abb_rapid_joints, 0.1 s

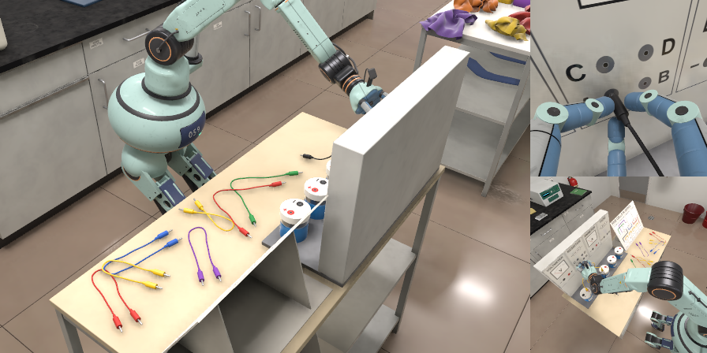R joints -6 32 94 -128 42 -89, 721 -60 216, 86 -45 -25, -51 -64 -57, 16, tips 0 -14 144, 16 6 145, -16 6 145. Torso joints 205. Base. Camera 1004 -1303 984, -37 70 -61, 88 48 2
MoveAbsJ [-5.6,31.7,94.1,-127.9,42.4,-88.9], vmax, fine, tool0;
g_MoveTo 15.6;
Set_thumb [0.0,-13.6,143.8];
Set_index [15.9,6.2,145.4];
Set_middle [-15.6,6.1,145.2];
Set_torso [205.0];
Set_base [0.0,0.0,0.0];

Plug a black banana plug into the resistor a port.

MoveAbsJ [-4.5,31.8,96.2,-135.8,43.5,-82.2], vmax, fine, tool0;
g_MoveTo 21.3;
Set_thumb [0.0,-18.7,145.9];
Set_index [16.9,9.2,146.3];
Set_middle [-16.6,9.2,146.2];
Set_base [-0.1,0.0,0.0];
